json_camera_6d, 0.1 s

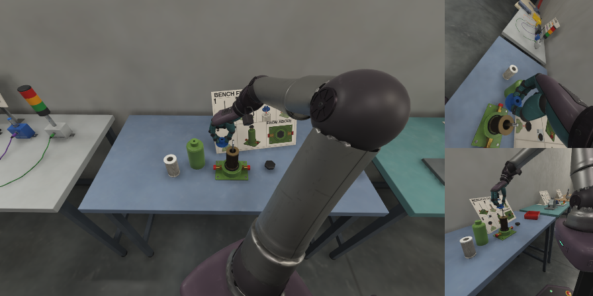R 0 -33 718, 0 68 73, -98 -13 12, 17, tips 15 31 124, 24 63 126, 6 63 125, -10 41 61, -22 40 55. Base. Camera 742, 0 -68 -73
{"arm": {"position": [0.000, -0.033, 0.718], "rotation": [-0.175, 0.720, -0.672, -0.985, -0.128, 0.120], "gripper": 0.017, "thumb": [0.015, 0.031, 0.124], "index": [0.024, 0.063, 0.126], "middle": [0.006, 0.063, 0.125], "ring": [-0.010, 0.041, 0.061], "little": [-0.022, 0.040, 0.055]}, "base": [0.000, 0.000, 0.000]}

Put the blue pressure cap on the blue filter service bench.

{"arm": {"position": [-0.049, 0.017, 0.718], "rotation": [-0.097, 0.727, -0.679, -0.995, -0.070, 0.067], "gripper": 0.002, "thumb": [0.016, 0.036, 0.123], "index": [0.024, 0.059, 0.125], "middle": [0.006, 0.060, 0.124], "ring": [-0.010, 0.042, 0.058], "little": [-0.022, 0.041, 0.053]}, "base": [0.000, 0.000, 0.000]}
